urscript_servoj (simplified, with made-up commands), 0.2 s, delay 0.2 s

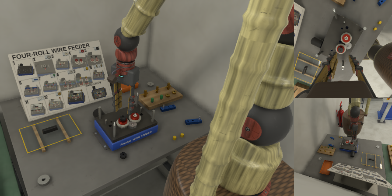R joints -18 4 38 105 0 32 71, 471 142 171, 1 1 -100, -81 -59 -1, 42. Torso joints 281. Base. Camera -198 441 726, 71 -42 -57, -46 -88 8
servoj([-0.3081, 0.0690, 0.6614, 1.8339, 0.0059, 0.5650, 1.2432])
rq_move(175)
set_torso([0.281])
set_base([0.000, 0.000, 0.0000])

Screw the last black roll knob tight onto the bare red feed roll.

servoj([-0.4222, -0.0390, 0.6878, 1.9618, 0.0102, 0.5268, 0.7523])
rq_move(154)
set_base([0.000, 0.000, -0.0002])
